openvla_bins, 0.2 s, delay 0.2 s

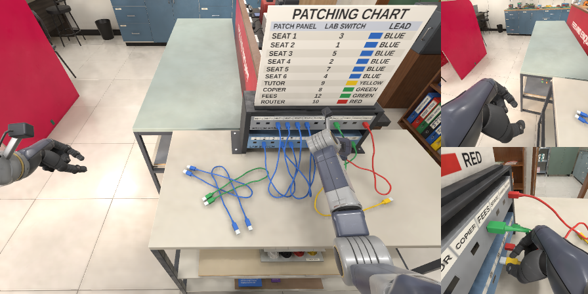R 417 -6 814, 5 6 100, 100 6 -5, 2, tips 14 35 125, 16 58 126, 7 45 63, -10 43 56, -22 42 50. L -365 41 550, 46 37 81, 53 62 -58, 15, tips 15 -26 124, 15 -69 125, 7 -43 74, -10 -40 66, -22 -39 60. Base. Head 0 47. Camera 1493, 0 -68 -73

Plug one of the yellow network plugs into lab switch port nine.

128 131 126 128 128 130 1 129 133 125 129 123 125 128 128 128 128 128 128 128 128 128 128 128 128 128 128 128 39 128 128 128 128 128 128 128 128 128 128 128 128 128 128 128 128 128 128 128 128
